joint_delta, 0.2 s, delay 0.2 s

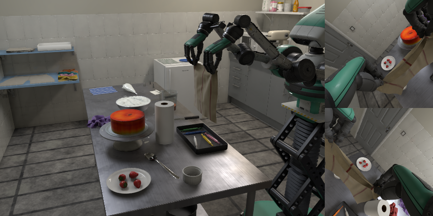R joints 99 -1 -26 39 31 -94 6, 653 -74 1338, -1 0 -100, 97 26 -1, 0, tips 15 41 124, 23 52 126, 3 47 125, -12 47 122, -28 49 109. L joints 96 2 -21 42 28 -96 2, 655 114 1339, 0 0 -100, -97 26 0, 0, tips 13 -41 125, 22 -50 125, 4 -51 125, -12 -47 122, -28 -49 109. Torso joints 354. Base. Camera 1197 1162 1594, -28 -90 -34, -95 30 -1

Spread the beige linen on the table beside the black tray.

R498503501504501499499500t504534482i496479490m502491495r500501500l500500500 L501498499498499500501500t506465482i496520490m501510495r500500500l500499500 B496529499
